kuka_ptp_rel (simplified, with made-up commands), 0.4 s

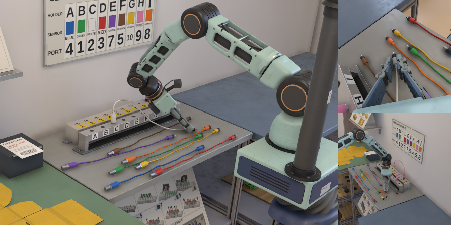R joints -7 65 -8 76 -33 68 -39, 523 -156 23, -33 -62 -71, -88 48 0, 13. Torso joints 353. Base. Camera -614 1305 855, 59 -70 -39, -74 -67 9

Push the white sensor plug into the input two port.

PTP_REL {A1 -0.36, A2 -7.78, A3 0.86, A4 8.01, A5 2.71, A6 -5.00, A7 5.21}
GRIP(0.0)
